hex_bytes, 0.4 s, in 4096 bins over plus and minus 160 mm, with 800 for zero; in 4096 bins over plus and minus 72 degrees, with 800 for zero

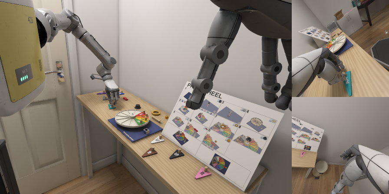R 123 80 214, 0 100 0, 99 0 16, 104, tips 9 -10 133, 25 112 135, 7 113 135, -11 113 131. L -195 477 1051, 6 100 -7, -66 9 75, 16, tips 16 -35 135, 26 -67 135, 7 -67 136, -11 -43 71. Base. Camera 519, 2 38 93, 100 -5 0

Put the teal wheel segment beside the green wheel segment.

8047FF7FF80080080000080080080080080080080080080080080080080A8148B2800800800FFF8147A08017FB86380180086C802800800800800800800
